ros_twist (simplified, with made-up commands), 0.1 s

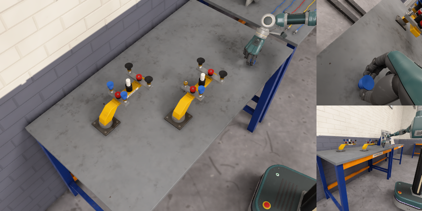R 513 -322 888, 0 0 -100, 16 99 0, 25, tips 15 26 125, 24 66 126, 7 66 125, -10 40 66, -21 39 59. Base. Camera 373 950 2155, 29 -50 -82, -88 -48 -2

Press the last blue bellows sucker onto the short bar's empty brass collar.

twist: {linear: {x: -0.002, y: -0.006, z: -0.007}, angular: {x: 0.00, y: 0.00, z: 0.00}}
gripper: {position: 0.010}
thumb: {thumb_x: -0.001, thumb_y: 0.066, thumb_z: -0.017}
index: {index_x: -0.010, index_y: -0.041, index_z: -0.010}
middle: {middle_x: 0.000, middle_y: 0.000, middle_z: 0.000}
ring: {ring_x: 0.000, ring_y: 0.000, ring_z: 0.000}
little: {little_x: 0.000, little_y: 0.000, little_z: 0.000}
cmd_vel: {linear: {x: 0.000, y: 0.000}, angular: {z: 0.00}}
